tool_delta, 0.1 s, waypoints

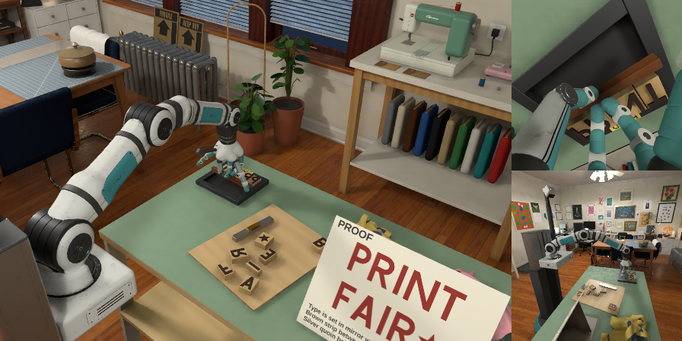R -82 993 1452, 1 100 9, 62 -7 78, 10, tips 0 -10 147, 111 -36 129, 8 12 148, -7 12 148, -111 -36 129. Base. Camera 1044, 1 56 83, 100 -1 0

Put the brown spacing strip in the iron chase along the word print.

R499499508500500502490t500517489i500500500m496488494r505488494l500500500 B500500500
